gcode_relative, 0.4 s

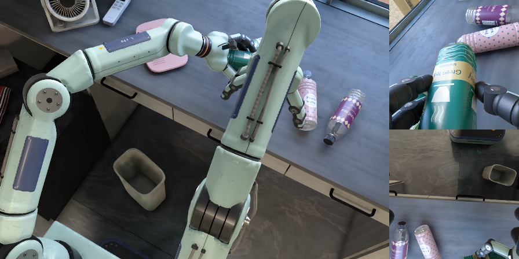R 617 -174 1172, 0 0 -100, 0 100 0, 152, tips 0 -92 177, 15 90 178, -15 90 178. L 849 -56 989, 52 -60 -60, -85 -45 -29, 48, tips 0 36 176, 15 -34 177, -15 -36 178. Camera 134 -243 1940, 40 21 -89, 48 -88 1

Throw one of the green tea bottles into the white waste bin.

T2 G91 G1 X-74.6 Y51.3 Z4.5 A3.0 B2.7 C-1.1 S33.6
